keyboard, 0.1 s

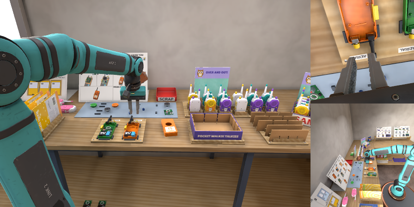R -107 450 853, -2 100 8, -100 -2 -1, 20. Base. Camera 523, -1 43 90, 100 2 0

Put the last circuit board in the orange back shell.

> d18 w12 k1
